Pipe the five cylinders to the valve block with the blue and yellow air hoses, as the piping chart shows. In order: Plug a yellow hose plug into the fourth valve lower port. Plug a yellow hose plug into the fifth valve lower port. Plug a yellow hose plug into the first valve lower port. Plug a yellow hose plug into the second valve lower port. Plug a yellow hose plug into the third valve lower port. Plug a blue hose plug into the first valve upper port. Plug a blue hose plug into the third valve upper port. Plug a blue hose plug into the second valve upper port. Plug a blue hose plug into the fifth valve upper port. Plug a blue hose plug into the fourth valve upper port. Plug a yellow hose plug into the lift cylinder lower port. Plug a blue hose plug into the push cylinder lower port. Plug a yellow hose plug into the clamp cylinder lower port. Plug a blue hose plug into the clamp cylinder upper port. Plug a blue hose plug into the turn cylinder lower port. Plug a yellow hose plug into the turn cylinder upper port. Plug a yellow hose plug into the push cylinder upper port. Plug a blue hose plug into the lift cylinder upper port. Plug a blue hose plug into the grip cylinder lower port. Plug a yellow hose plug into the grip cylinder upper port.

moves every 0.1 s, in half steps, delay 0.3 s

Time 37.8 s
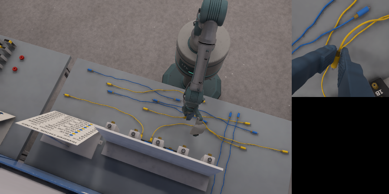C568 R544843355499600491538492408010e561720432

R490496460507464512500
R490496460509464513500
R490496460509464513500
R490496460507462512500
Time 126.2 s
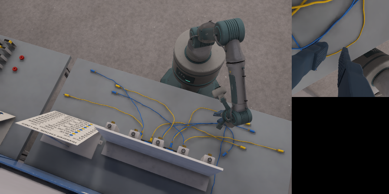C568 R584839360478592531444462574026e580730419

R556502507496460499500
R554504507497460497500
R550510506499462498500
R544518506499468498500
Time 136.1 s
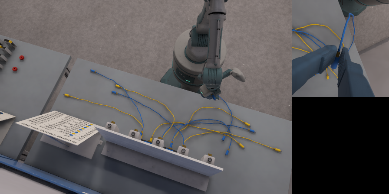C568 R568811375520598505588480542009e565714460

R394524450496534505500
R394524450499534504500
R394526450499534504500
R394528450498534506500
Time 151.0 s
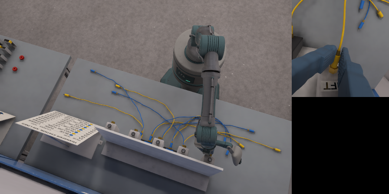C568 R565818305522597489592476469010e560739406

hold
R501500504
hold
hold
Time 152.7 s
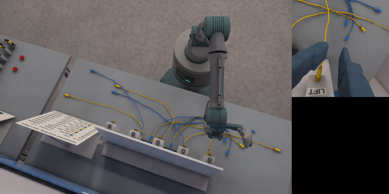C568 R579810324524596489592474471026e566726424

R544584529500494492500
R524594519500494492500
R511602511500496494500
R507596510499496496500
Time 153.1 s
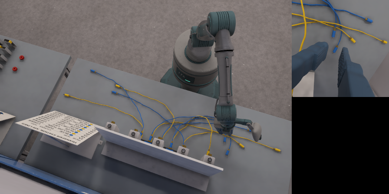C568 R593823331529595491592470475026e570726425

R504580509
R501560504
R499534502
hold
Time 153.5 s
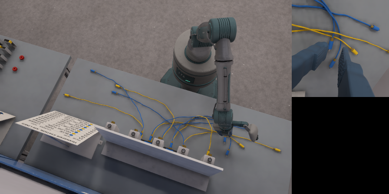C568 R596843333533594492592466478026e570730417

hold
hold
R499496502501500498500
hold
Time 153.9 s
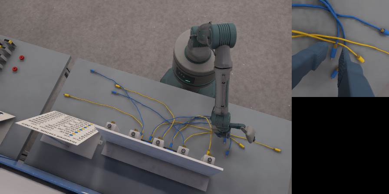C568 R596849333533594492591466478026e570732415

hold
R501498504
R502502494499500502491
R503508476
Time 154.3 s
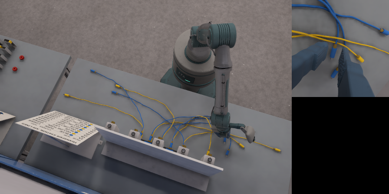C568 R596849333534594492591465478026e570732415

R503514466500498500500
R502520469
R501524482
R500528492
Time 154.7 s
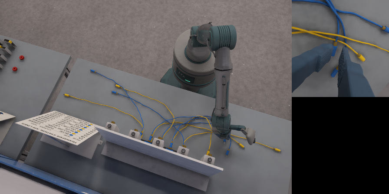C568 R596851329533594492592466478017e571735411

R501528498
R499526502
R502518509
R504508522
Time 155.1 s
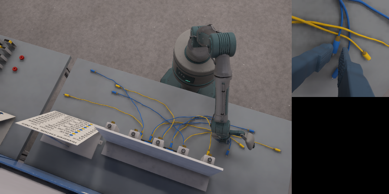C568 R597857326533594492591466479017e571738407

R507506533
R509508542
R509508536
R509508527
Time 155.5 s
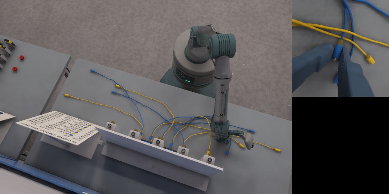C568 R597859328533594492592466479016e571738408

hold
hold
hold
hold
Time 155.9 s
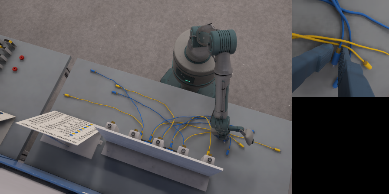C568 R597859332532594491592467479016e571736410

hold
hold
R506508510501500498484
hold
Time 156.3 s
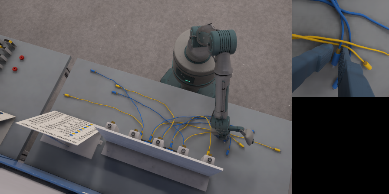C568 R597859332532594492592467479016e571736410

hold
hold
hold
hold
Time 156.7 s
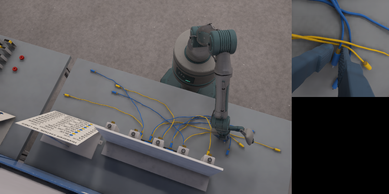C568 R597859333533594492592466480010e571736410

R503502505
R503478505
R498450506
R488422505
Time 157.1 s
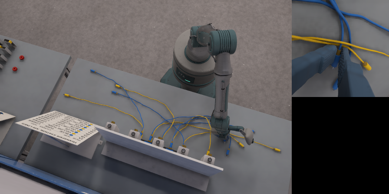C568 R597859333533594492592466479010e571736410

R478412506
R475418510
R478430511
R487456509
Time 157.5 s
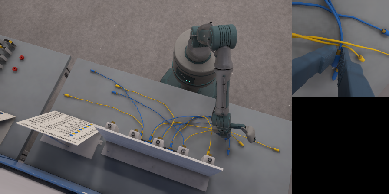C568 R596847333533594491592466479010e570731416

hold
hold
hold
hold
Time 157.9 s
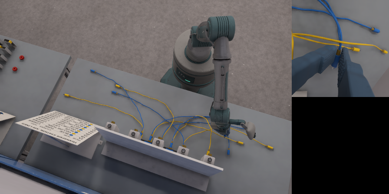C568 R593838335533594492592466479010e569728421

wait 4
R495464503500502500500
R489430501500504500500
R475402499499504502500
R461406499499504502500
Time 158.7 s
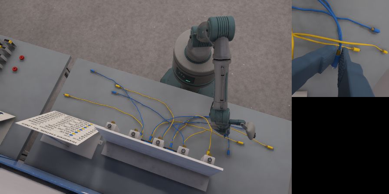C568 R593838335533594492592466479010e569727422

R437418495499504502500
R415436491499506502500
R399450484
R391456482499506502500
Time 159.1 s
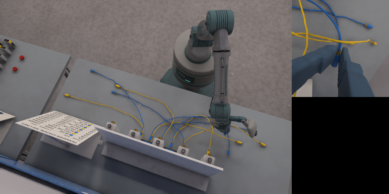C568 R587820334532594490591467477010e566723429

R386462483
R386466485499506504500
R388474485
R394484485499506504500
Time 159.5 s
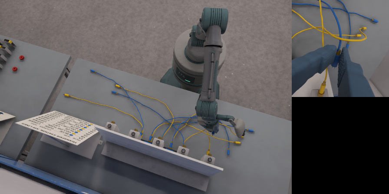C568 R567811331531594489591467473010e559724428

R413510478
R438534468
R464550467
R481550472
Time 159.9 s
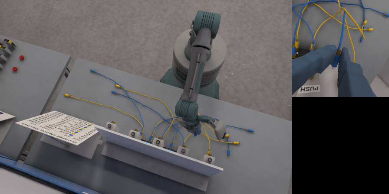C568 R545807327529595487590468470010e552728424

R493530488
hold
R499496502
hold
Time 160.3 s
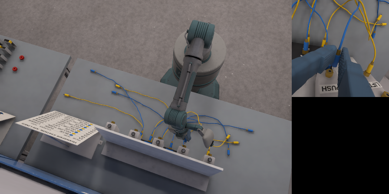C568 R538816321529595488590469470010e548733417

R499498502
hold
R499496502
R498500493
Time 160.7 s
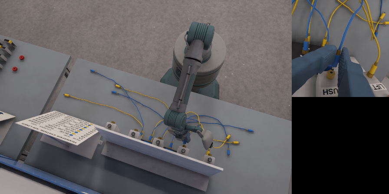C568 R538817321529595487590469470010e548733417

R496502486
R494502484
R494500486500502500500
R493498488
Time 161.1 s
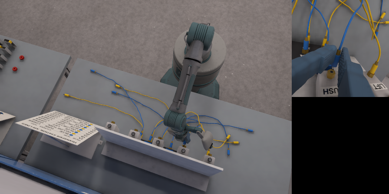C568 R537817319529595487590469470010e548734415

R495498488
R494498486
R492498483
hold
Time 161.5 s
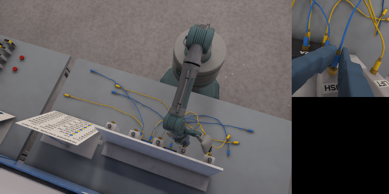C568 R537817316529595488590469469010e547736412

hold
R498498499498500501500
R500500506
hold
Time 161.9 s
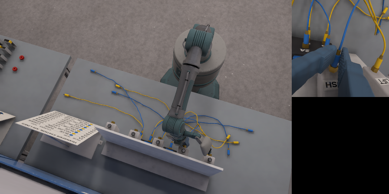C568 R536817315529595488590469469009e546738411

hold
R500498506
hold
hold
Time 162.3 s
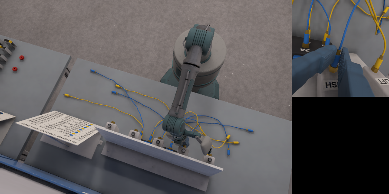C568 R536818315528595487590469469009e547737412

R500498506500500500517
R501500504
R499500504
R499498502
hold
R501496502
R503492511
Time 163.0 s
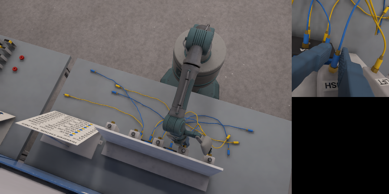C568 R536818315528595487590469470027e547737412

R507484521
R511462536
R514444547
R516432554
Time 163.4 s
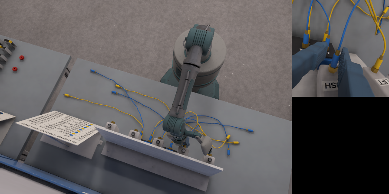C568 R537817316528595487590469469027e547735413

R513438551
R507462533
R502484515
hold
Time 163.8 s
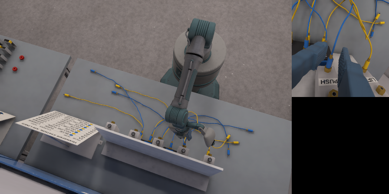C568 R540807325528595487590469469027e551728424

hold
hold
B502496500
B506484500
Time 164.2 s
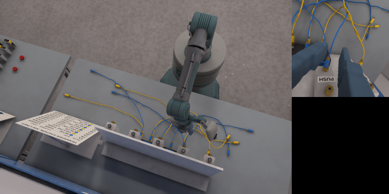C568 R540804327528595487590469469027e551727425

B511469500
B515456501
B516452501
B515456500
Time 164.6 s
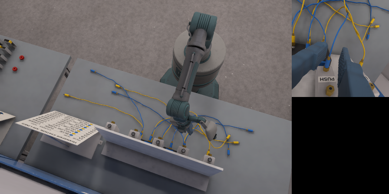C568 R537804328528595487590470469027e545727427

B511468500
B506484500
hold
hold
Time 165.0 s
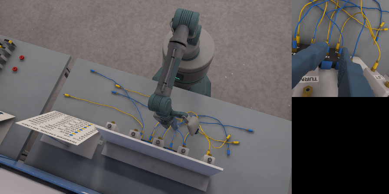C568 R518804334528595487590469470027e528727432

hold
hold
hold
hold
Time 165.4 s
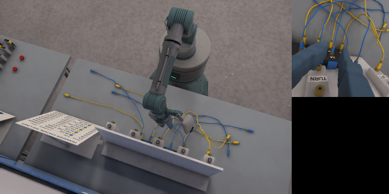C568 R517804335528595487590469470027e527727432

R471504515500508500500
R439512527500518500500
R409518537501526498500
R401520541501528498500
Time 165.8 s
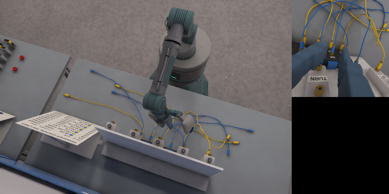C568 R515804335528595487590469468027e527727433

R396524544500530500500
R396524544499530502500
R395524543500530500500
R395522543500530500500
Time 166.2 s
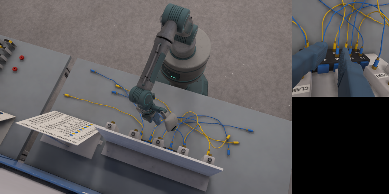C568 R496809342526595482582468452027e521726437

R396524546500530500500
R400522545499530502500
R400522545499530502500
R401524543500530500500
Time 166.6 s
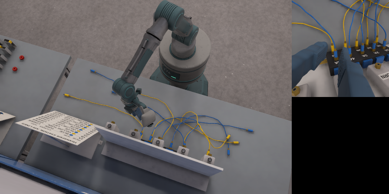C568 R475814351523594477570467436027e514726440

R398524544502530501500
R396522544502532501500
R396520546499532502500
R395520548499530502500
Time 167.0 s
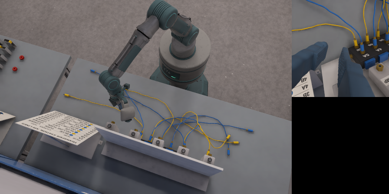C568 R455819360518594472555467423027e506728443

R398522546499530502500
R400526545500530500500
R400528545500530500500
R398526546499530502500
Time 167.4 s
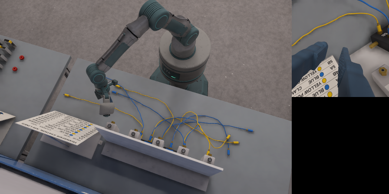C568 R434824369512594469537467413027e497732445

R396524546499530502500
R396524544499532502500
R397526542499532502500
R398526544499530502500
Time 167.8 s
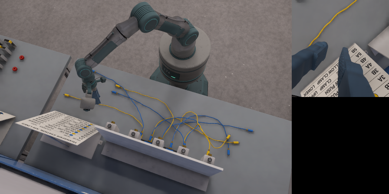C568 R413829378506594467518466408027e486738447

R398522544499530502500
R398520544499530502500
R400522545499532502500
R402526545499530502500
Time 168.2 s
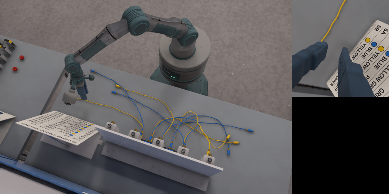C568 R392835387499594466498466406027e475747449

R409532543499528502500
R424536535499522502500
R450542521499516502500
R475542508
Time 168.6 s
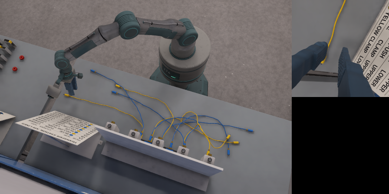C568 R372841396493594466478466409027e464759451

R494526500
hold
R504496501
hold
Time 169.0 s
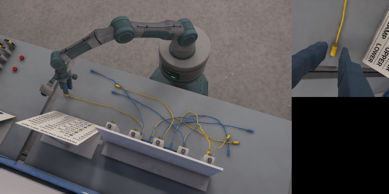C568 R365849399490594467472466410027e459767451

hold
hold
R502496499
R505496497
hold
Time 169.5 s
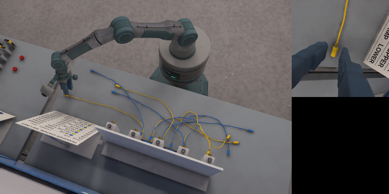C568 R365849399490594467472465410027e459766451

hold
hold
R500516492500500500487
R496536484
